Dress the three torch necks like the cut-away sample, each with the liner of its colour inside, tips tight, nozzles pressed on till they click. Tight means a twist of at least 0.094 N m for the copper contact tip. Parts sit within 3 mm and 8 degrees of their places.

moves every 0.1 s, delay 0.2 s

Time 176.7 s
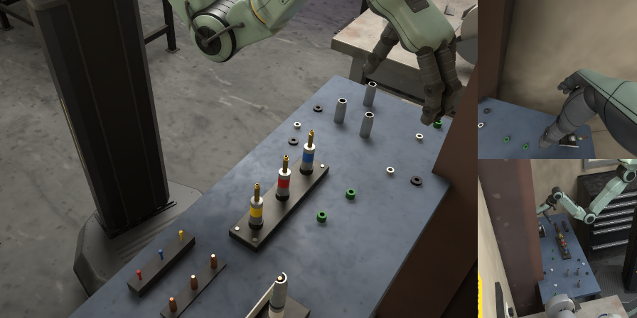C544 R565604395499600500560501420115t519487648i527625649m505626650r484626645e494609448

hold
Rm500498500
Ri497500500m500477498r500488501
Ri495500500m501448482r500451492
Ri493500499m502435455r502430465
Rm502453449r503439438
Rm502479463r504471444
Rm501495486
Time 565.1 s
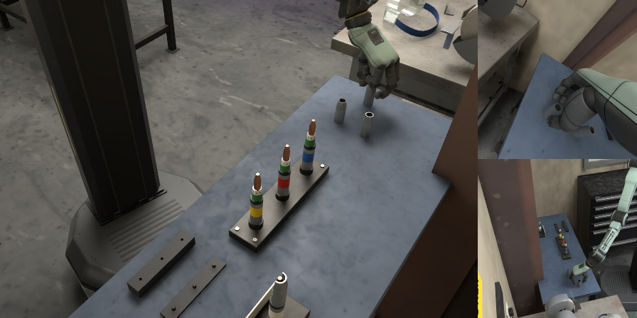C544 R588677495499600500562501422038t519528649i531585650m508585650r487548580e483595507

R500501500t500505500i500494500m500495500
Rt500504500i500494500m500495500
Rt500504500i500494500m500495500
Rt500505500i500494500m500495500
Rt500500499i499494500m500495500
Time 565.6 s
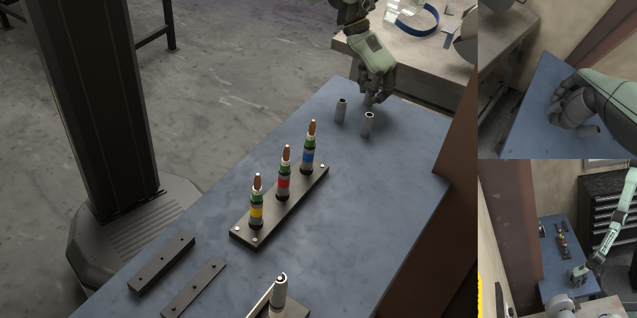C544 R587680495499600500562501422024t519534649i531577650m508578650r487548580e485594507

Rt500502499i499498499m500499499
Rt501510497i499495498m500496498r500500498
Rt502521495i499493497m500494497r500500496
Rt503525492i498490496m499490496
R500499500t503523493r500500496
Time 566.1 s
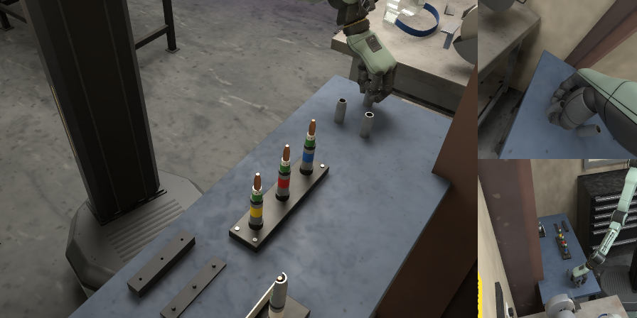C544 R587680495499600500562501422019t519535649i531572650m508574650r487548579e484594507

R500497500i498488496m499489495r500500497
R501493500r500500497
R501489499r500501497
R500488499
R499492499m500490496r500501497
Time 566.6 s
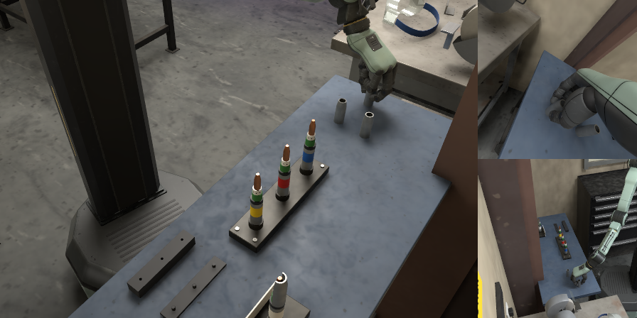C544 R588679495499600500562501422015t519539648i532572650m507574649r487549573e484595507

hold
Rr500501497
hold
R499497499
R493488492r500501499
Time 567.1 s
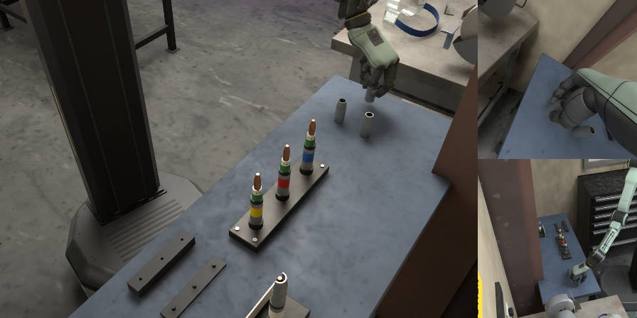C544 R588676495499600500562501422015t519539648i532572650m507574649r487550569e483596507

R486480482
R480476473
R476474466
R473474464
R472474464
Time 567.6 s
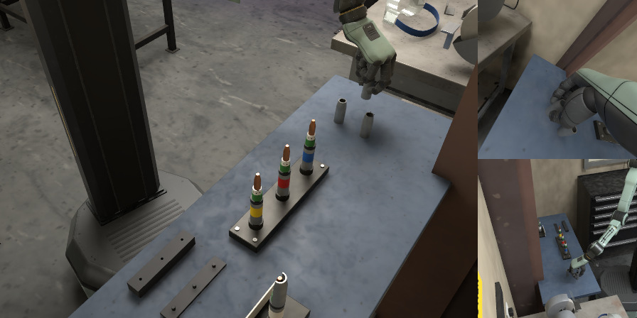C544 R581667486500600500562500422015t519539648i532572650m507574649r487551568e474601503

R473474464
R474474464
R474474463
R474474463
R473474463
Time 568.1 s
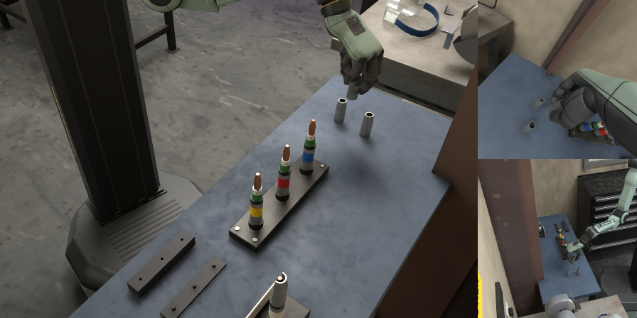C544 R566652466500600501562500422015t519539648i532572650m507574649r487551567e460609496

R471475462
R471477461
R471480460
R471485460
R472491462
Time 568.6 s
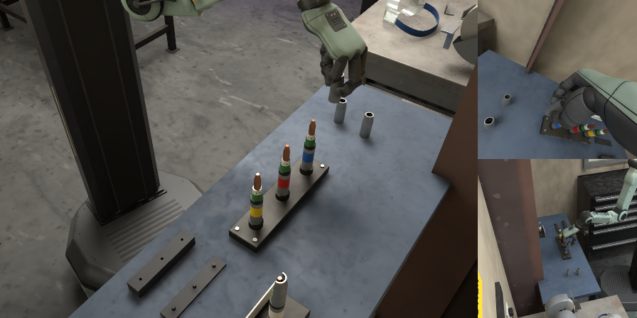C544 R551639445500600501562500422015t519539648i532572650m507574649r487551567e452611491

R478499471
R486504480
R493504490
hold
R501500500
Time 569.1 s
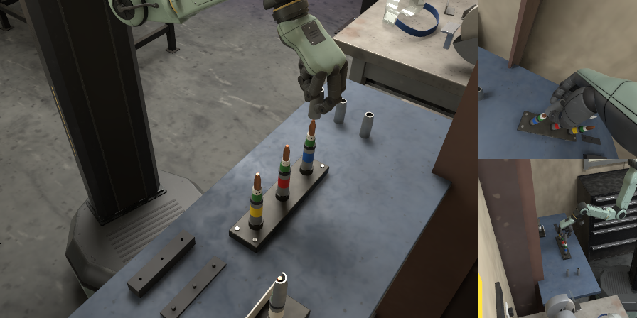C544 R539637429500600501562501422015t519539648i532572650m507574649r487551567e446612487

hold
R500500500
R499504499500500499500
R499509499500500497500
R499518499i497487496
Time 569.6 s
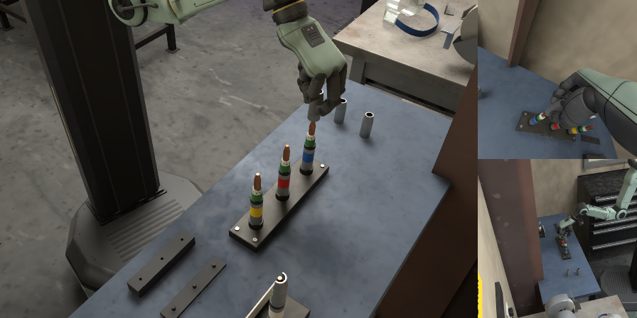C544 R539637429500600500562500422015t519539648i532572650m507574649r487551567e446612487

R499524500
R500521500
R501514500
R500508499
R500504499
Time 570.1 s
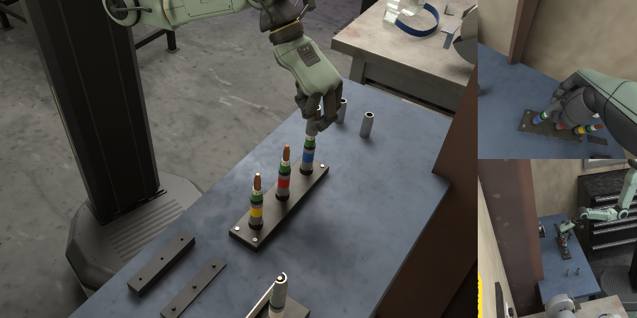C544 R539647429502600500562499422015t519539648i532571650m507573649r487551567e442613489

R500502500
R500502501
R500503501
R499504501
R499505500
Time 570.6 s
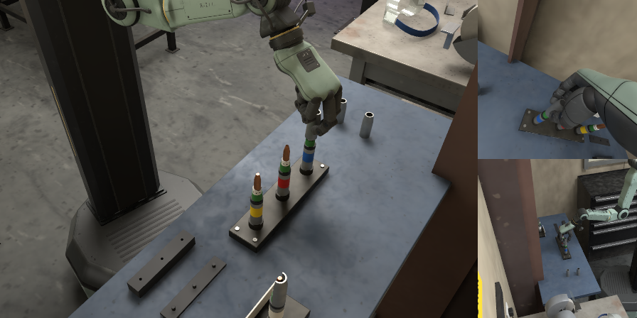C544 R539649429502600500562499422015t519539648i532571650m507573649r487551567e442613489

R499505499
R500505498
R501505499
R501506500
R500507501
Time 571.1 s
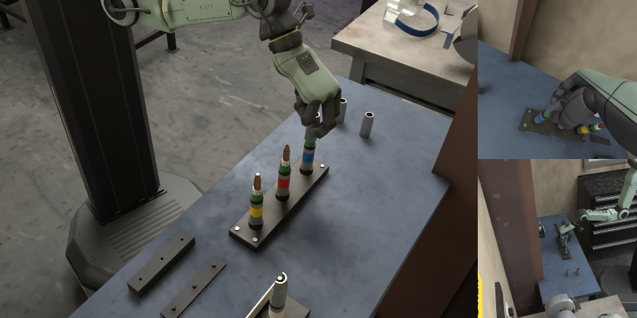C544 R539651428502600500562499422015t519539648i532571650m507573649r487551567e442613489

R500507500
R500507500
hold
hold
Rt504525491i496486494m500489496
